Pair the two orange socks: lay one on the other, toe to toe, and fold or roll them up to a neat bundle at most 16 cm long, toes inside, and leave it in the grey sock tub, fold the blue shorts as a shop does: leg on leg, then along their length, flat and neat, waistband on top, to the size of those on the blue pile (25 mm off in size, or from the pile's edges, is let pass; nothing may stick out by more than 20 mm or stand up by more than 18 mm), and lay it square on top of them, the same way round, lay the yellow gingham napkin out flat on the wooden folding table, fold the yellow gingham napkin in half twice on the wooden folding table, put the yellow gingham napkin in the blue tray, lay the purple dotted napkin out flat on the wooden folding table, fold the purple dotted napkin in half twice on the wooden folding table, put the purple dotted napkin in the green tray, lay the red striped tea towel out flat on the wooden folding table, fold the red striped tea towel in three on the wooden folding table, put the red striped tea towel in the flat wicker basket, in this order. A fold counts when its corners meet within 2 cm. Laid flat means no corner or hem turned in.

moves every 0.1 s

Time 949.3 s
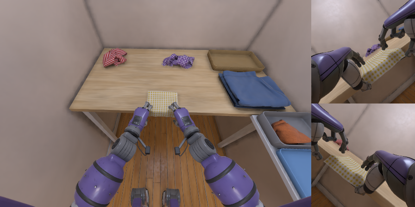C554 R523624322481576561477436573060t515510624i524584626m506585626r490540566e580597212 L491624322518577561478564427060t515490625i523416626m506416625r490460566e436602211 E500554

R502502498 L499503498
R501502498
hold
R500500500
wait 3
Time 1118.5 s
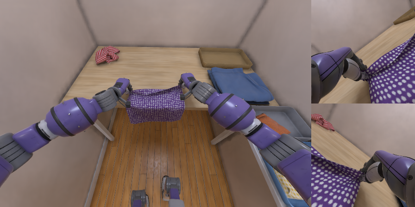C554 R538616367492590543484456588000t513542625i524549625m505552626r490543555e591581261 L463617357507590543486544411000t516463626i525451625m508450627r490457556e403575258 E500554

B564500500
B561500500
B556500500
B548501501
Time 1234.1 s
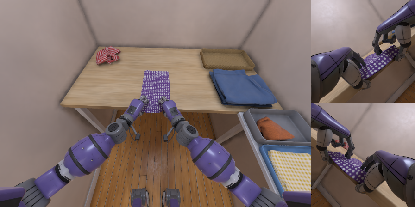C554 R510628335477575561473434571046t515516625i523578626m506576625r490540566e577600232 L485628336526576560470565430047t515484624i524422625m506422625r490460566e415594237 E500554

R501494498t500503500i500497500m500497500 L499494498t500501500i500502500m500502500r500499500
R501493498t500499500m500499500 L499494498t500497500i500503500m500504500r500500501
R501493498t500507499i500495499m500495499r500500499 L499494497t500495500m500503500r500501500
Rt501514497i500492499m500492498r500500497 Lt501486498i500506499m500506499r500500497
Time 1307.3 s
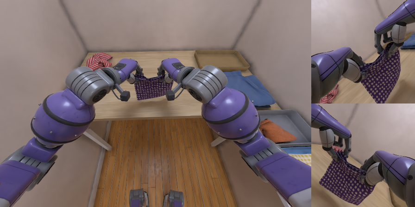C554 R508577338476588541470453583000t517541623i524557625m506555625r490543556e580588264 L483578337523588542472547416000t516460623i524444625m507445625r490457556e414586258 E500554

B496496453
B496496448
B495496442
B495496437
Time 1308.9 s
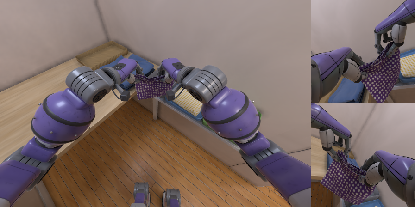C554 R508577338476588541470453583000t517541623i524557625m506555625r490543556e580588264 L483578337523588541472547416000t516460623i524444625m507445625r490457556e414586258 E500554

B493494419
B493494421
B493494424
B494495427
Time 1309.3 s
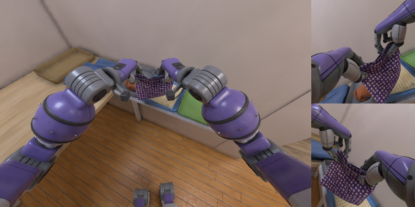C554 R508577338476588541470453583000t517541623i524557625m506555625r490543556e580588264 L482578338523588541472547416000t516460623i524444625m507445625r490457556e414586258 E500554

B494495431
B495495437
B495496441
B496496447
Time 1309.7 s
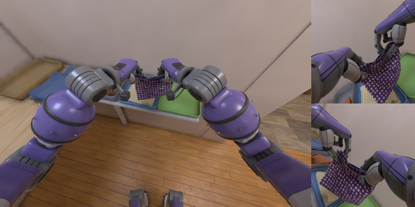C554 R508577338476588541470453583000t517541623i524557625m506555625r490543556e580588264 L482578337523588542472547416000t516460623i524444625m507445625r490457556e413586258 E500554

B496496453
B496497458
B497497465
B498498471
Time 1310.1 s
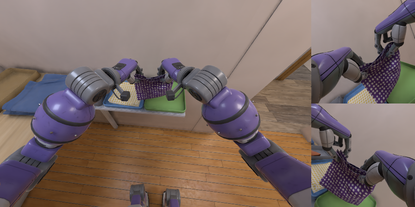C554 R508577338476588541470453583000t517541623i524557625m506555625r490543556e580588264 L482578338523588542472547416000t516460623i524444625m507445625r490457556e414586258 E500554

B498498479
B499499485
B500499492
hold
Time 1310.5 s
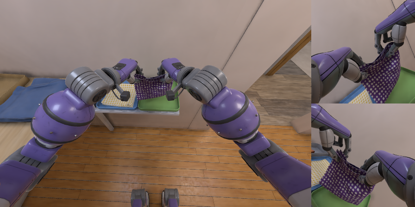C554 R508577338476588541470453583000t517541623i524557625m506555625r490543556e580588264 L482578338523588542472547416000t516460623i524444625m507445625r490457556e414586258 E500554

hold
hold
hold
R500500500500500500500 L500500500
R500500502 L500501502
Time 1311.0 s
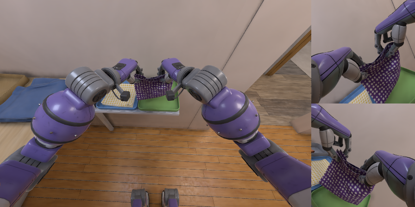C554 R508577338476588541470454583000t517541623i524557625m506555625r490543556e580588264 L483578337523588542472547416000t516460623i524444625m507445625r490457556e414586258 E500554

R501501506501501500500 L501501507501501500500
R503502510501502500500 L502502512501502499500
R503503514501503500500 L503503518501502499500
R504503517501504501500 L503504521502503499500
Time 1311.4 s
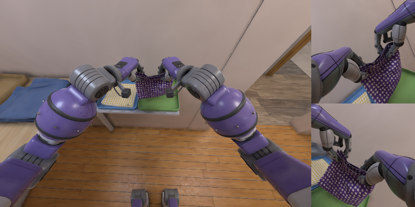C554 R508578342477588542472453584000t517541623i524557625m506555625r490543556e579588265 L483578342524587542471548417000t516460623i524444625m507445625r490457556e415586260 E500554

R503503517501504501500 L503504521502503499500
R503503517501503500500 L503504520502503499500
R503503517501503500500 L503504521502503499500
R504503517501503500500 L502503521502503499500
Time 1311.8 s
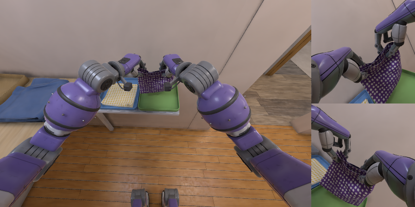C554 R510579349479587544476452584000t517541623i524557625m506555625r490543556e577588267 L485580351527586543467550420000t516460623i524444625m507445625r490457556e416585264 E500554

R504502517501504500500 L502503520502502499500
R503503517502504500500 L503504521503502499500
R503504516502503500500 L502506521503503499500
R503505516501503500500 L502506520503503499500
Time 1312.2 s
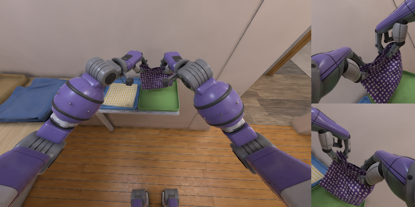C554 R511581357481586547481450584000t517541623i524557625m506555625r490543556e574588269 L486582360530584545465553423000t516460623i524444625m507445625r490457556e418583268 E500554

R503506516500503500500 L502507520504503498500
R503507516500504500500 L502508520504503498500
R502507516500504500500 L502509519504503498500
R502507516500503500500 L502509519504503498500
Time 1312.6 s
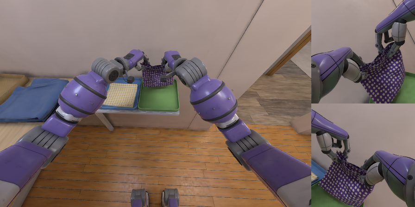C554 R512584364483586547485450585000t517541623i524557625m506555625r490543556e571587271 L488585369534581547463558428000t516460623i524444625m507445625r490457556e419581271 E500554

R502507515500503500500 L502508519504503498500
R502507514501503500500 L502509518504503498500
R501508513501503500500 L501508516503502498500
R501508510 L500509513503502499500
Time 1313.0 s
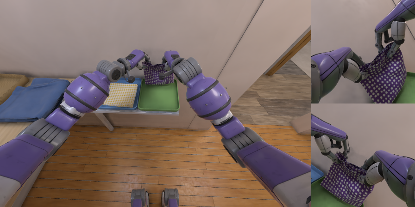C554 R513587370485586548489450586000t517541623i524557625m506555625r490543556e568587273 L488588376539578550462563432000t516460623i524444625m507445625r490457556e420579275 E500554

R501508506500501500500 L500508508
R500508503 L500508504
R501508501 L500508502
R501507500 L500509500
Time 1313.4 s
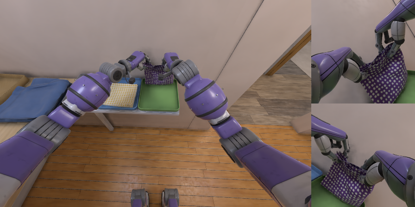C554 R513590372486586549489450586000t517541623i524557625m506555625r490543556e567588272 L489592379540577551461564434000t516460623i524444625m507445625r490457556e421577276 E500554

R501506500e502500499 L500506500
R500504500e502500500 L499504500
R500502500e501500500
hold
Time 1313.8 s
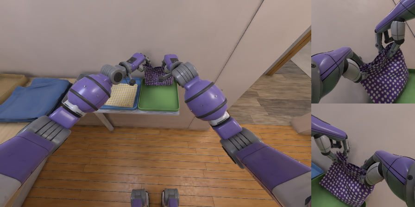C554 R513592372486586549489450586000t517541623i524557625m506555625r490543556e567588272 L489594379540577551461564434000t516460623i524444625m507445625r490457556e421578276 E500554

hold
hold
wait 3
R501501500 L500502500
R501503499 L500504499
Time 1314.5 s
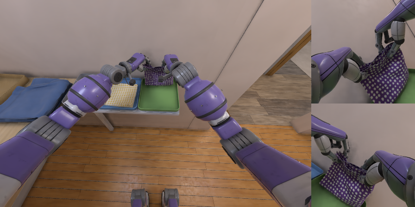C554 R513592372486586549489450586000t517541623i524557625m506555625r490543556e567588272 L489594379540577551461564434000t516460623i524444625m507445625r490457556e421578276 E500554

R501505498 L500506498
R501506496 L500507496
R501506494502498501500 L501507494500499499500
R502506493503497501500 L501507491500497499500
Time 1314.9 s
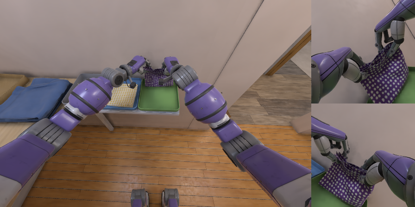C554 R513595370485586549489449585000t517541623i524557625m506555625r490543556e568589270 L489597377540576551462564433000t516460623i524444625m507445625r490457556e421580274 E500554

R503506492503496500500 L501507489500497500500
R502507491503496500500 L500507488500497501500
R502508490503497501500 L501506488500497500500
R502508489503497501500 L501507488500497500500
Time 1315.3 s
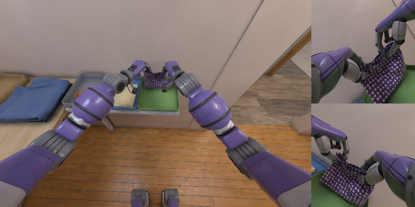C554 R514598367482583552485445582000t517541623i524557625m506555625r490543556e572591265 L489600372537576552465564432000t516460623i524444625m507445625r490457556e424587267 E500554

R501507490502497500500 L500507488
R501507490502498500500 L500507488501498500500
R501507489503498501500 L500506489500498500500
R501508489503498501500 L501507489500498500500
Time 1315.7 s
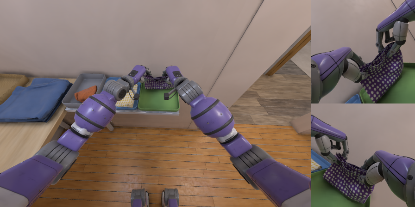C554 R514601363479581555482442579000t517541623i524557625m506555625r490543556e574593259 L489603367536576554467564431000t516460623i524444625m507445625r490457556e426591261 E500554

R501509490502498500500 L501507489500498500500
R502508490501498500500 L501507489499498500500
R502508490 L501508489499498501500
R501509491500498500500 L501508489499498501500
